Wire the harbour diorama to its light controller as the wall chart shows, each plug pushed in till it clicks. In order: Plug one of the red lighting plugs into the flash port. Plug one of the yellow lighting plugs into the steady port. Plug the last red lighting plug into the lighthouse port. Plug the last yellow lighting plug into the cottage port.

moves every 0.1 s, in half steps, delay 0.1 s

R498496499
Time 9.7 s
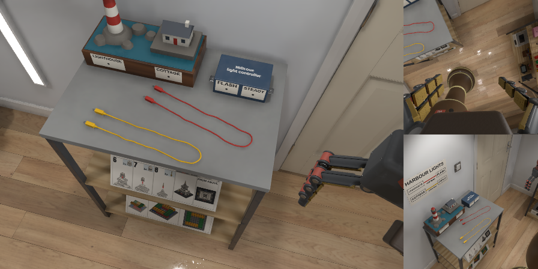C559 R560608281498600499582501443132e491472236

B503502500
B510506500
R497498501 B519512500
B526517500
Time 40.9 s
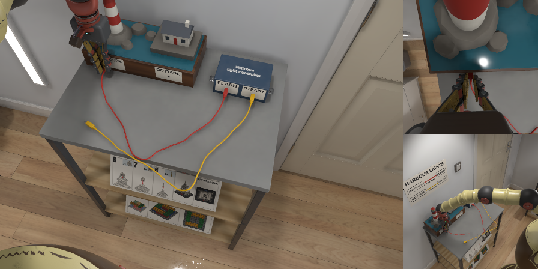C559 R433685427499600497597501475011e441555339

R503492508504502500500
R501494503502502501500
R501494498
R500494496502500501515
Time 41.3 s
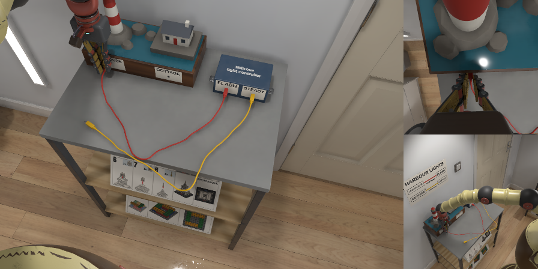C559 R433685427498600497597501474011e441554339

R500494496502500501513
hold
hold
hold
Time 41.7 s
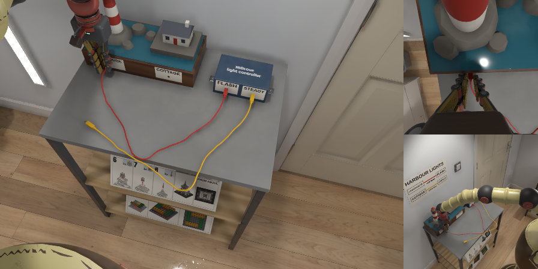C559 R433685427498600498597502474020e441553339

hold
hold
hold
R499486488500500500520
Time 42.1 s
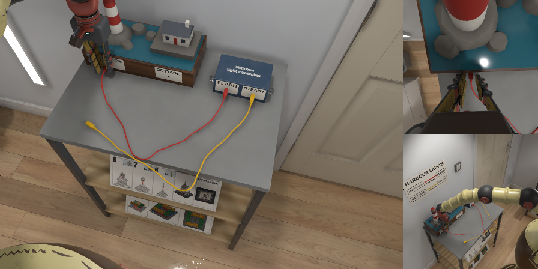C559 R433685427498600498597502474024e441553339

R496474476500498500500
R493462457501490498500
R494458440500480500500
R496466428500464500500
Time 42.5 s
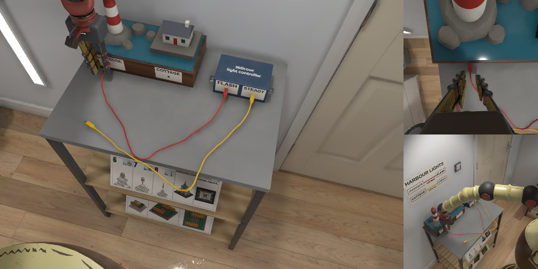C559 R431679419498600498598501481030e440541336

R497480420500448500500
R499492416498440499500
R502494419498438499500
R500496419498438499500
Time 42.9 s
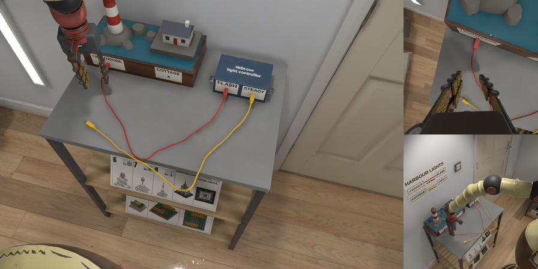C559 R430677405499600498599501516044e440532331

R497498415498440499500
R498502413498440499500
R499504416497440501500
R499506425497446501500
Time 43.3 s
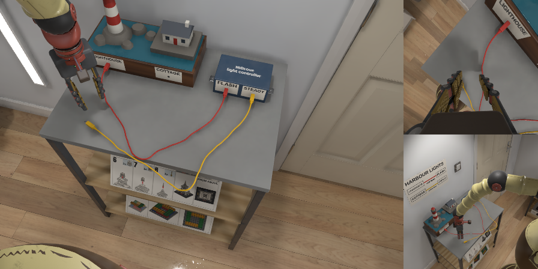C559 R429678385501600498579501562044e439522324

R500506438500454500500
R501506454500466500500
R499504469500478500500
R499500484498488499500
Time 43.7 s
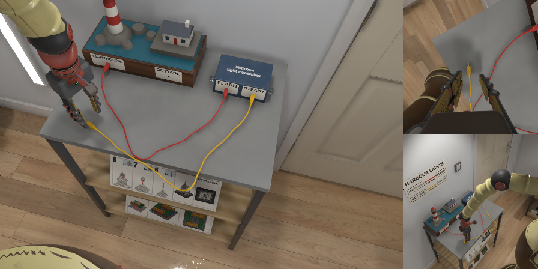C559 R428679374501600498560501580044e438520321

hold
R501496498500500500500
hold
hold
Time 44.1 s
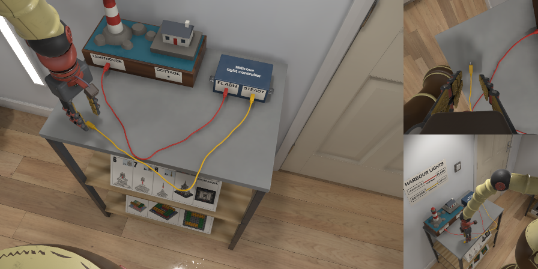C559 R428680374501600498558501581044e438520321

R499508497500502500483
R499522497500504500500
R499536497500504500500
R501540498500504500500
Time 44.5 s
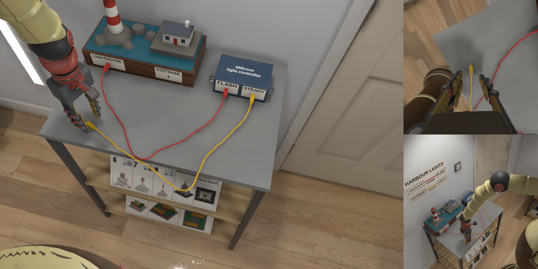C559 R428684374501600497560501580039e438523323

R502538496
R502528496
R502514496
R502502496502500501500
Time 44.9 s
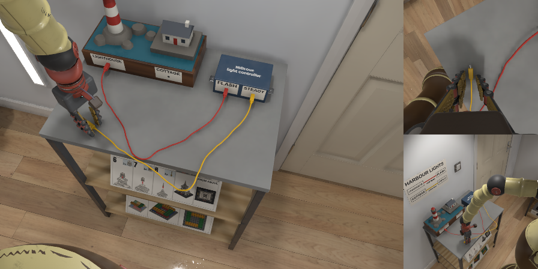C559 R428691374501600497561502579027e437529325

hold
R499494497500500500473
R499496497500500500500
hold
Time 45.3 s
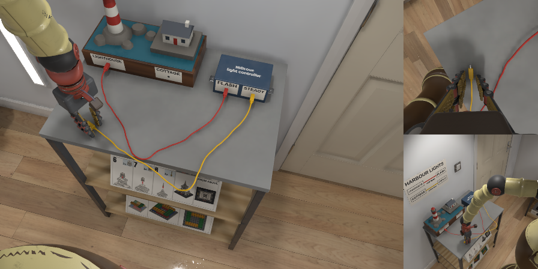C559 R428691374501600497561501579027e437529325

hold
hold
hold
hold
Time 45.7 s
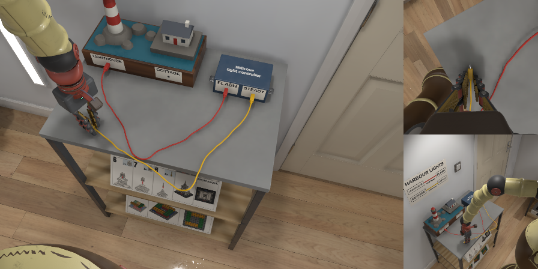C559 R428691374501600497561501579011e437529325

hold
R501494498
R501480498
R501466498
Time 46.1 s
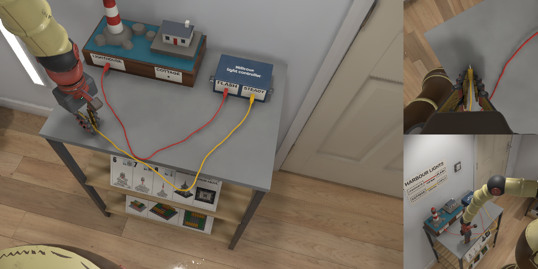C559 R428690374501600497561501579011e438528325

R500458500
R500460500
R500474500
R500488500
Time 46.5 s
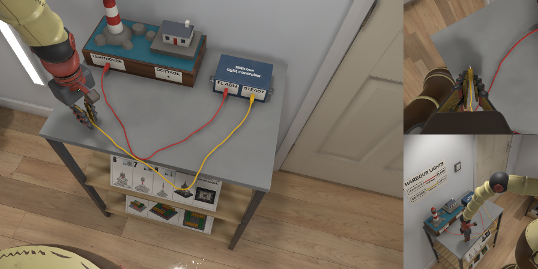C559 R428683374501600498561501579011e438523323

R499496497
hold
R503496499500502500500
R514494504500508500500
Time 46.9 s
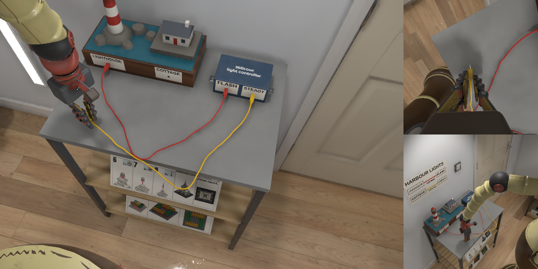C559 R428683374501600497561501579011e438523323

R527490512500518500500
R548484524502534501500
R568480533500550500500
R588482542500560500500
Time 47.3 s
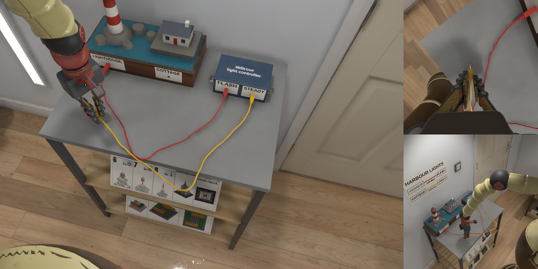C559 R438681380500600497578502563011e444522324

R598486549501566498500
R599492552501568498500
R598498551501568498500
R598506551501568498500
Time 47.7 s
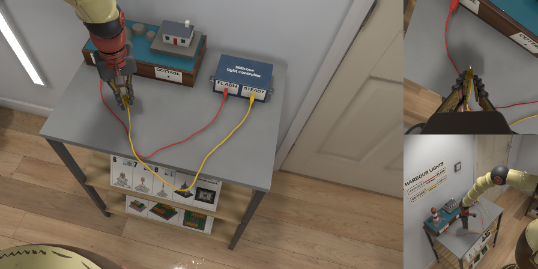C559 R459680392499600497598502519011e457526327

R598512551501566498500
R585516550503556499500
R565516545503542499500
R540512538501524498500
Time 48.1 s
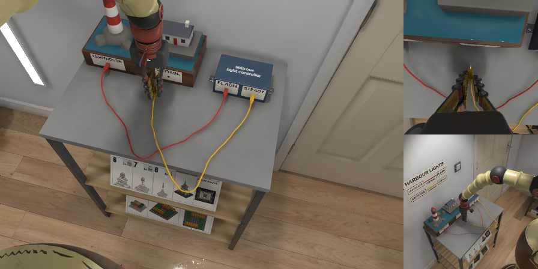C559 R476683402498600497598502481011e466533331

R523506532
R507502519
hold
hold
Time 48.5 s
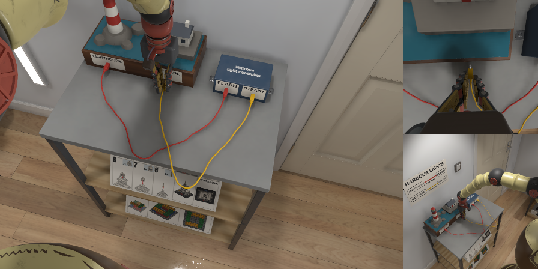C559 R481685408498600497597501474011e469540333

R500496496502500501500
R502496496
hold
hold
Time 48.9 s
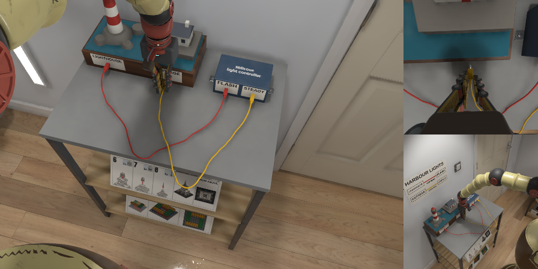C559 R481685408498600498597501474011e469540333

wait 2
R498496499
hold
R501496498
hold
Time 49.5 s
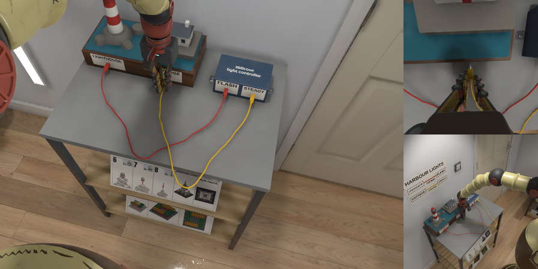C559 R481685408498600498597501474011e469540333

hold
R503496503
R503494512
R504494515
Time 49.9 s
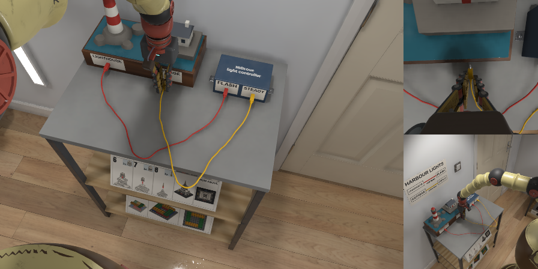C559 R481685409498600498597501474011e469541334

R504496515
R504494515
R504492515503500499500
R505492518505500498500
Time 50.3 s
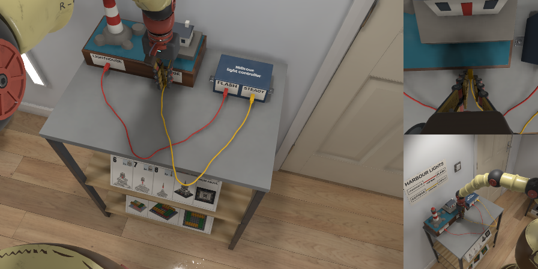C559 R482685412498600497597501474011e469543334

R506490520
hold
hold
hold
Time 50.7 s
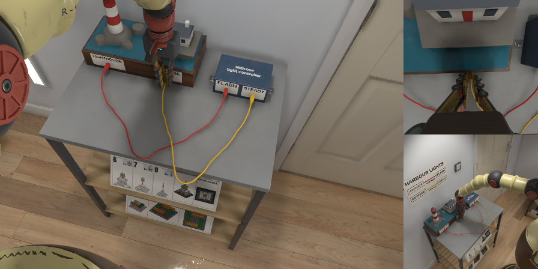C559 R482685413498600498597501475011e469545335

R502492505
R500492500503500499500
R499494497502500501500
R498494495500500500515
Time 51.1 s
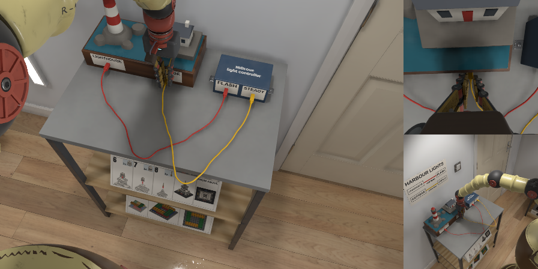C559 R482685413498600498597501475011e469544335

R498494495500500500513
hold
hold
hold
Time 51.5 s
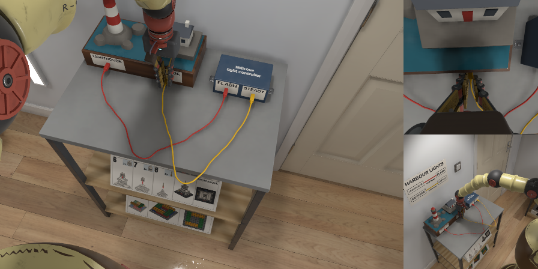C559 R482685413499600498597501475015e469544335

hold
hold
hold
R502496496
hold
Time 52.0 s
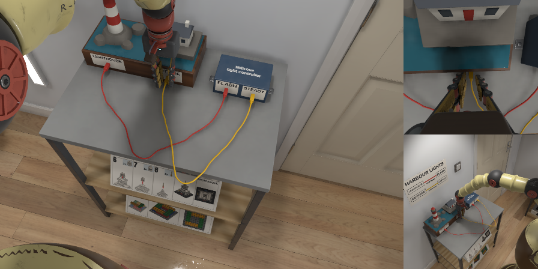C559 R482685413498600498597501475024e469544335

hold
hold
R498486490500500500520
R496474480500500500540
R490452465502500501540
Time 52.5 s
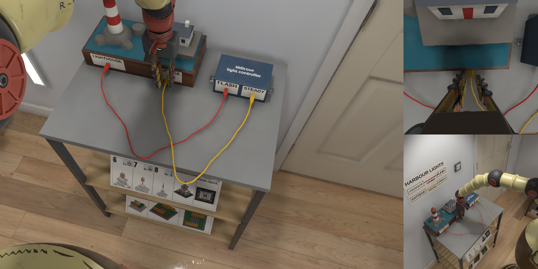C559 R481683412499600498597501475025e469541334

R486436448500500500540
R483420435500500500540
R480416427
R482422428
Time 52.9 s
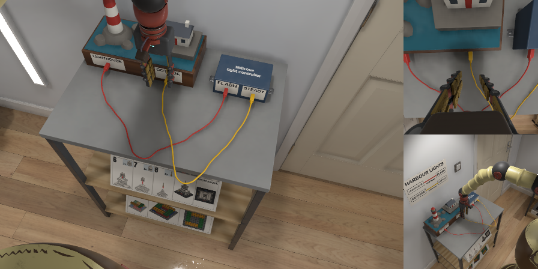C559 R478669399499600499597501475055e466522326

R485432436
R490450454
R494466469
R499484482
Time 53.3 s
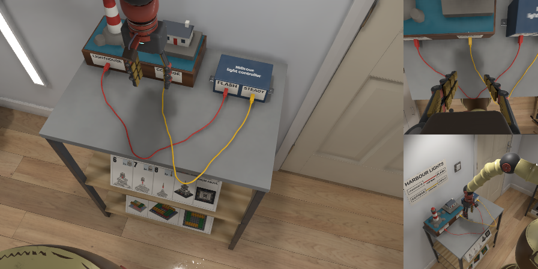C559 R475658389499600499597501475070e465510318

hold
hold
R499496497
hold
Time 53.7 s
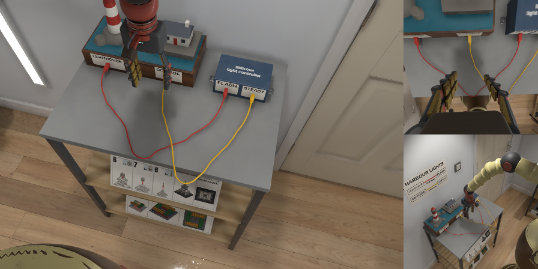C559 R475658389498600498597501475070e465509318

hold
hold
hold
hold
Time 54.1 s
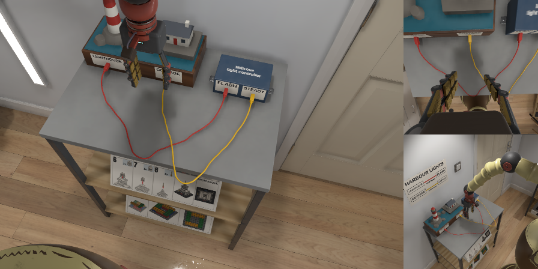C559 R475658389498600498597501475070e465509318

hold
hold
hold
hold
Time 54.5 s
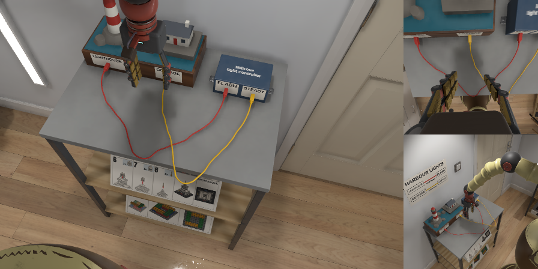C559 R475658389498600498597501475070e465509318

done
